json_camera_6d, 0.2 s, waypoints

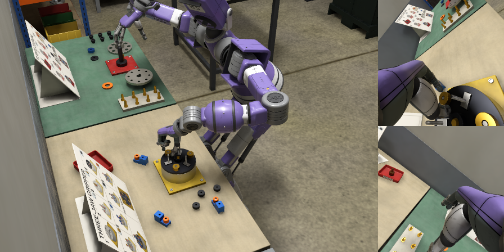R -246 -368 1834, 2 77 64, -90 29 -32, 96, tips 15 -12 123, 21 106 124, 4 106 125, -13 107 122. L -81 94 1642, -13 87 48, 73 42 -54, 19, tips 16 -23 124, 15 -71 126, 6 -43 73, -10 -40 65. Base. Camera 1211, -2 -77 -64
{"right": {"position": [-0.246, -0.368, 1.834], "rotation": [0.428, 0.569, -0.702, -0.903, 0.291, -0.316], "gripper": 0.096, "thumb": [0.015, -0.012, 0.123], "index": [0.021, 0.106, 0.124], "middle": [0.004, 0.106, 0.125], "ring": [-0.013, 0.107, 0.122]}, "left": {"position": [-0.081, 0.094, 1.642], "rotation": [0.672, -0.280, 0.686, 0.729, 0.416, -0.544], "gripper": 0.019, "thumb": [0.016, -0.023, 0.124], "index": [0.015, -0.071, 0.126], "middle": [0.006, -0.043, 0.073], "ring": [-0.010, -0.040, 0.065]}, "base": [0.000, 0.000, 0.000]}

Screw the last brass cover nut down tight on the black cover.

{"right": {"position": [-0.246, -0.368, 1.834], "rotation": [0.428, 0.569, -0.702, -0.903, 0.290, -0.316], "gripper": 0.096, "thumb": [0.015, -0.012, 0.123], "index": [0.021, 0.106, 0.124], "middle": [0.004, 0.106, 0.125], "ring": [-0.013, 0.107, 0.122]}, "left": {"position": [-0.081, 0.095, 1.643], "rotation": [0.372, -0.389, 0.843, 0.926, 0.215, -0.309], "gripper": 0.019, "thumb": [0.016, -0.023, 0.124], "index": [0.015, -0.071, 0.126], "middle": [0.006, -0.043, 0.074], "ring": [-0.010, -0.041, 0.066]}, "base": [0.000, 0.000, 0.000]}
